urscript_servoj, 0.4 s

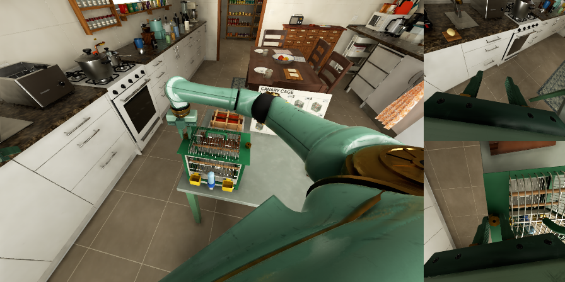R joints 74 29 -72 79 111 -117 -59, 529 -181 259, -1 0 -100, -58 -81 0, 22. L joints 85 60 -87 101 55 -57 -104, 627 331 376, 82 0 -57, 0 -100 1, 50. Torso joints 437. Base. Head -33 47. Camera 103 -43 694, 57 -36 -74, -54 -84 0
servoj([1.2908, 0.5143, -1.2578, 1.3858, 1.9432, -2.0338, -1.0254]) # right
rq_move(203) # right
servoj([1.4752, 1.0461, -1.5119, 1.7604, 0.9575, -1.0035, -1.8222]) # left
rq_move(140) # left
set_torso([0.437])
set_base([0.000, 0.000, 0.0000])
set_head([-0.5678, 0.8266])

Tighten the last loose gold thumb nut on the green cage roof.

servoj([1.3681, 0.5288, -1.3836, 1.3885, 1.9710, -1.9435, -0.1384]) # right
rq_move(254) # right
servoj([1.4757, 1.0467, -1.5117, 1.7623, 0.9578, -1.0050, -1.8212]) # left
set_base([0.000, 0.000, 0.0002])
